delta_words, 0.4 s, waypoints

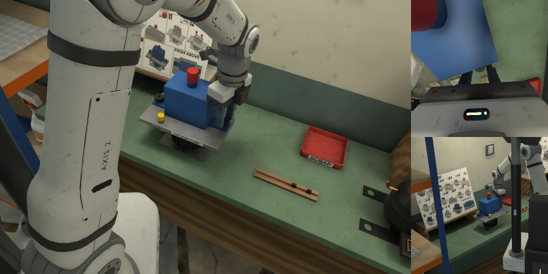R 89 518 561, 0 100 0, 66 0 75, 32. Base. Camera 648, 5 72 69, 100 -8 0

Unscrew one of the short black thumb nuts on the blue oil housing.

R down 1 cw 48 close 13 B500500500
